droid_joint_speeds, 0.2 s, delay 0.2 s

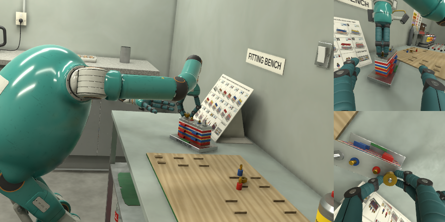R joints 109 36 -52 63 76 -105 -73, 629 -84 129, 0 0 -100, -51 86 0, 22, tips 0 -20 145, 12 19 146, -12 19 146. L joints 73 65 -59 111 15 4 144, 556 10 129, 42 -90 -9, -91 -42 0, 126, tips 0 75 145, 12 -74 147, -12 -74 147. Torso joints 366. Base. Camera -486 -1551 583, 55 80 -24, 84 -54 11

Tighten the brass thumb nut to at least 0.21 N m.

[0.00, 0.00, 0.00, -0.01, 0.00, 0.00, -0.01, 0.75, 0.000, -0.014, -0.003, 0.000, 0.014, 0.000, 0.000, 0.008, 0.000, 0.00, 0.00, 0.00, 0.00, 0.00, 0.00, 0.00, 0.00, 0.000, 0.000, 0.000, 0.000, 0.000, 0.000, 0.000, 0.000, 0.000, 0.000, 0.000, 0.000, 0.00]
